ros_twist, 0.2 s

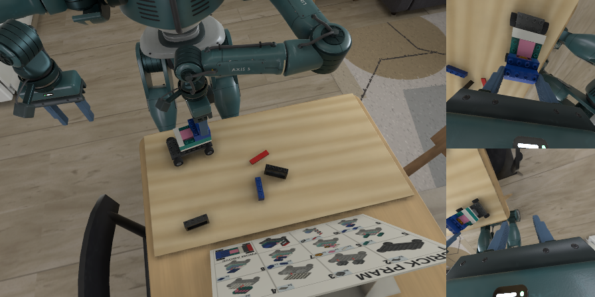R 340 -271 241, 0 0 -100, -2 -100 0, 50. L 329 12 127, 0 0 -100, -98 -19 0, 63. Base. Camera 793 21 752, -50 5 -86, 18 98 -4

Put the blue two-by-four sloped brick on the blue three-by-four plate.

right_twist: {linear: {x: 0.000, y: 0.000, z: 0.000}, angular: {x: 0.00, y: 0.00, z: 0.00}}
right_gripper: {position: 0.050}
left_twist: {linear: {x: 0.001, y: -0.002, z: 0.005}, angular: {x: -0.02, y: -0.01, z: 0.00}}
left_gripper: {position: 0.076}
cmd_vel: {linear: {x: 0.000, y: 0.000}, angular: {z: 0.00}}
